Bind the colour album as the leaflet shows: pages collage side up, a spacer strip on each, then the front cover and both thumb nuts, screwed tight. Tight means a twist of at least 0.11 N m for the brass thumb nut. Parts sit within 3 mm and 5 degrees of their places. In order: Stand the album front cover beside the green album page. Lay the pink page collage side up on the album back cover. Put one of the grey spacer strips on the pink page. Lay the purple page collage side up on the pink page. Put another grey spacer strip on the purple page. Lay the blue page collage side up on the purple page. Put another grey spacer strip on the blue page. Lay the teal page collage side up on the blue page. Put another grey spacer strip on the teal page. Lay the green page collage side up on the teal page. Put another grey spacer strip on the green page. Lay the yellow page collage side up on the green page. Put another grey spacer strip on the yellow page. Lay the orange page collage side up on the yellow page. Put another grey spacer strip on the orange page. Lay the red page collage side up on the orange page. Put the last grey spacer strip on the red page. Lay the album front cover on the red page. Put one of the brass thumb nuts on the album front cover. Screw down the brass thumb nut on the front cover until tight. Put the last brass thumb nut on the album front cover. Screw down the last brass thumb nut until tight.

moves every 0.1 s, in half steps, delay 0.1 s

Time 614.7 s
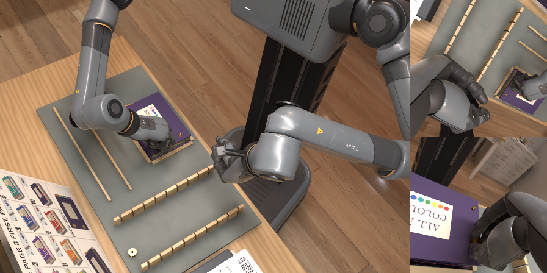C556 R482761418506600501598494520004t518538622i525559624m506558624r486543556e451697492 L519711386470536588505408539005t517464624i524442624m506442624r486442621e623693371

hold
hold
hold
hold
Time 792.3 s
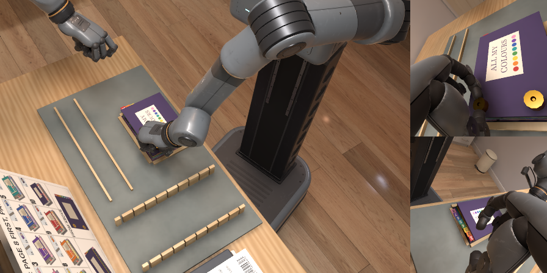C556 R439732467501600500594499465018t517522608i526570609m506544575r487540566e454656543 L482765417498600501587502451006t517471608i525441609m506455563r487458557e539637396

L501500503500520500500e528522447
L502502504500518500500e530526448
L501502503500514500500e523522463
L501500503500508500500e515514478
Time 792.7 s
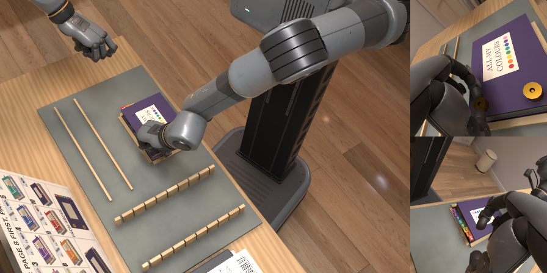C556 R439732467501600500594499465018t517522608i526570609m506544575r487540566e454656543 L481765417498600501581502441006t518471608i525441609m506455563r487458557e543640388

Le506506490
hold
hold
hold
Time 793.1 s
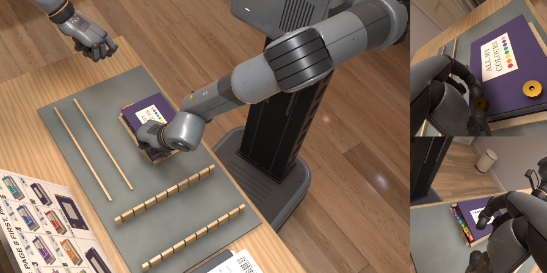C556 R439732467501600500594499465018t517522608i526570609m506544575r487540566e454656543 L481765417498600501579502439006t518471608i525441609m506455563r487458557e545642385

L503502502500504500500
L502502504500510500500
L502502504500514500500
L502502504500518500500
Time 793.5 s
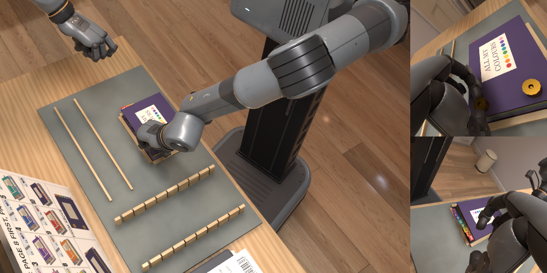C556 R439732467501600500594499465018t517522608i526570609m506544575r487540566e454656543 L481765417498600501576502434006t518471608i525441609m506455563r487458557e548645381

L503502502500520500500
L503502502500520500500
L503502502500514500500
L503500499500510500500
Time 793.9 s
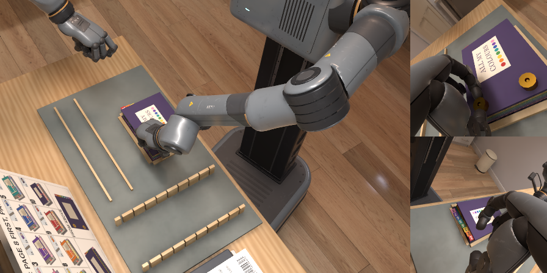C556 R439732467501600500594499465018t517522608i526570609m506544575r487540566e454656543 L481765417498600501567502426006t518471608i525441609m506455563r487458557e554653374

hold
L503500499
hold
hold
L503500499500504500500
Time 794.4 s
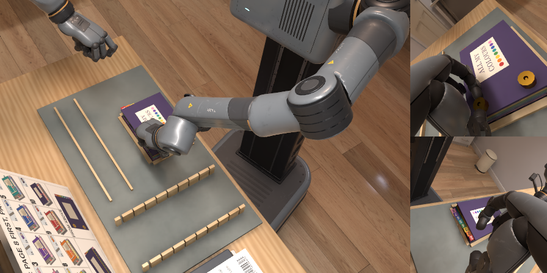C556 R439732468501600500594499465018t517522608i526570609m506544575r487540566e454656543 L482765418498600501565502424006t518471608i525441609m506455563r487458557e556657372

L502500501500508500500
L502500501502514501500
L502500501502518501500
L502500501500520500500
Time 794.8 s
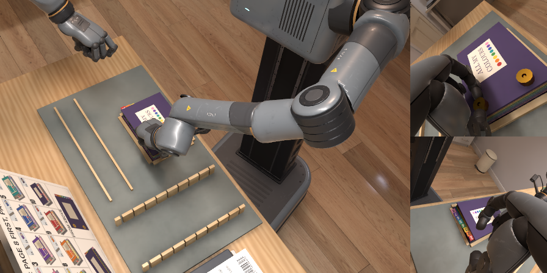C556 R439732468501600500594499465018t517522608i526570609m506544575r487540566e454656543 L482765418498600502559503419006t518471608i525441609m506455563r487458557e559661371

L501502503500518500500
L501500503500514500500
L502500501500510500500t499489495r500499500
L502500501500506500500
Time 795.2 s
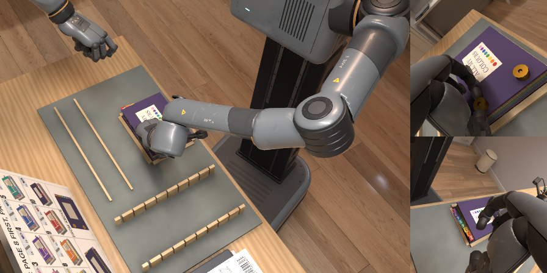C556 R439732467501600500594499465018t517522608i526570609m506544575r487540566e454656543 L482765418498600502549503413006t518471607i525442609m506455563r487458557e561667370

hold
hold
Lt500488495i499513493
Lt501486494i499514492
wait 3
L502500501498504499500
L502500501498508499500
L502500501500512500500
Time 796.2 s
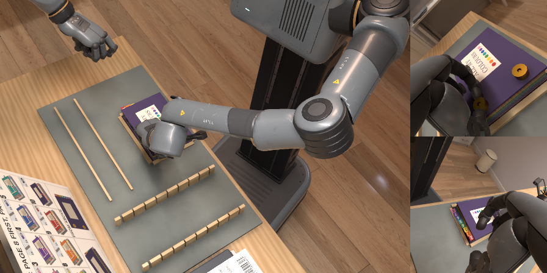C556 R439732467501600500594499465018t517522608i526570609m506544575r487540566e454656543 L482765418498600502547503412005t518470607i525442609m506455563r486457557e561668370

L502500501500516500500
L502500501500514500500
L502500501500510500500
L502502501500506500500
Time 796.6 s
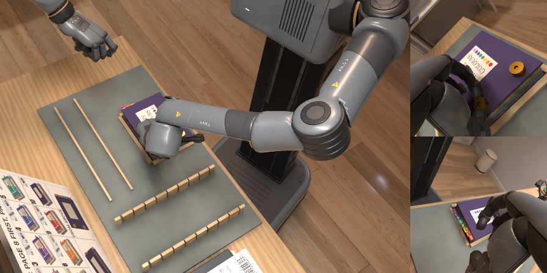C556 R439732468501600500594499465018t517522608i526570609m506544575r487540566e454656543 L482765418498600502538503408006t518471607i525442609m506455563r486457557e560671371

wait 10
Lt499486493i499514491
hold
hold
hold
hold
hold
hold
Lt499487494i499513492
L502500501t499494498i499506497
Lt500501500i500500501
Li500499500
Lt500502500i500498500
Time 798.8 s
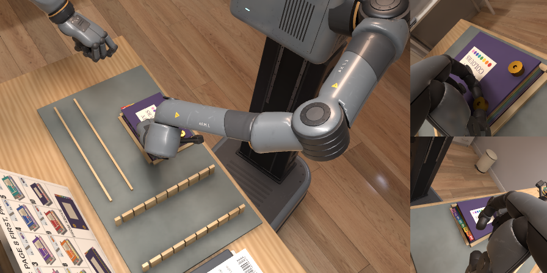C556 R439732467501600500594499465018t517522608i526570609m506544575r487540566e454656543 L482765418499600503537503407007t518472608i525441610m506455563r486457557e560671371

Lt500502500i500498499
Lt500504500i500496500
Lt499509500i501490499m500501505r500502504
Lt499506500m500502507r500501505
Lt499501500m500502507r500501505
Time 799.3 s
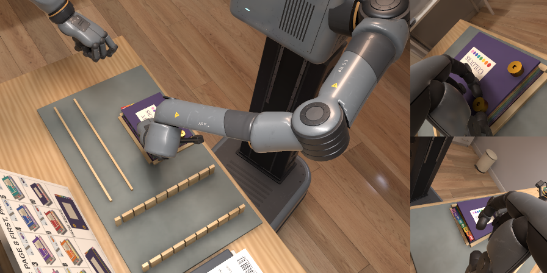C556 R439732468501600500594499465018t517522608i526570609m506544575r487540566e454656543 L482765418499600502536503407015t518477607i526435609m506455565r487458558e560671371

Li500499500m500500506r500501505
Lt500498500m500499504r500501505
L500498500m500499503
L498496499
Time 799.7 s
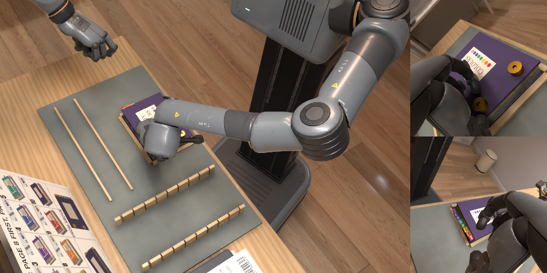C556 R439732468501600500594499465018t517522608i526570609m506544575r487540566e454656543 L482765418499600502536503407018t517478608i526430609m506456574r487460566e560671371

L498492499
L500484500
L500474500
L503468495
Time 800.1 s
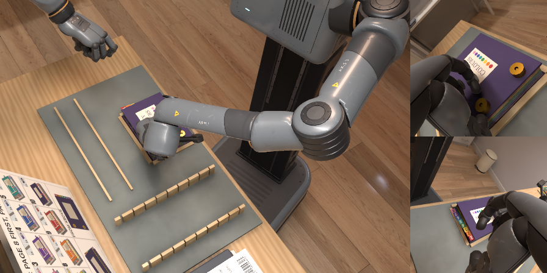C556 R439732468501600500594499465018t517522608i526570609m506544575r487540566e454656543 L482762418499600502536503407018t517478608i526430609m506456575r487460566e561669370

L511464488
L525462473e527468481
L538460457
L547460449
